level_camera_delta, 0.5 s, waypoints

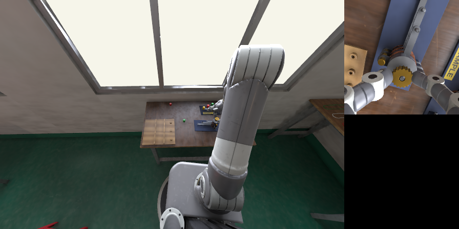R 346 724 496, 0 100 0, -25 0 97, 25, tips 0 -25 175, 30 94 177, 0 24 177, -30 97 176. Base. Camera 1595, 0 81 59, 100 0 0

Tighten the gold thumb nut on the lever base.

R500499500500528500486t500520493i500500500m500471487r500500500 B500500500
